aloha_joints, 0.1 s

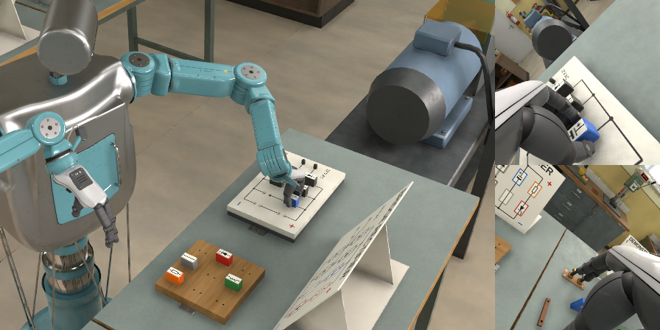R joints 122 53 -82 135 -96 94 -99, 401 -181 304, 0 0 -100, 100 0 0, 96, tips 15 -12 123, 21 106 124, 4 106 125. L joints 82 57 -90 97 56 -107 140, 469 426 49, 1 0 -100, 17 -98 0, 15, tips 15 -33 124, 20 -63 125, 4 -63 125. Torso joints 305. Base. Camera 1324 -830 1297, -50 62 -60, 75 66 5
[1.426, 0.991, -1.562, 1.687, 0.981, -1.871, 2.440, 0.16, 0.015, -0.033, 0.124, 0.020, -0.063, 0.125, 0.004, -0.063, 0.125, 2.137, 0.931, -1.437, 2.350, -1.681, 1.633, -1.735, 1.00, 0.015, -0.012, 0.123, 0.021, 0.106, 0.124, 0.004, 0.106, 0.125, 0.305, 0.000, 0.000, 0.000]

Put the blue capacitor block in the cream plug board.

[1.424, 0.990, -1.561, 1.689, 0.986, -1.873, 2.442, 0.02, 0.016, -0.033, 0.124, 0.020, -0.062, 0.125, 0.004, -0.062, 0.125, 2.138, 0.931, -1.436, 2.348, -1.679, 1.634, -1.736, 1.00, 0.015, -0.012, 0.123, 0.021, 0.106, 0.124, 0.004, 0.106, 0.125, 0.305, 0.000, 0.000, 0.000]
